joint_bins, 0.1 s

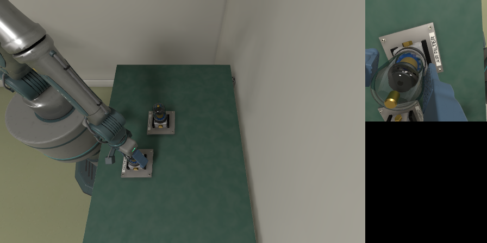R joints 41 21 135 -1 24 -91, 307 -244 936, -1 1 -100, -77 64 1, 71. Torso joints 222. Base. Camera 474 -535 1695, 8 46 -89, 99 -15 0

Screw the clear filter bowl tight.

129 128 128 130 128 125 202 128 128 128 128
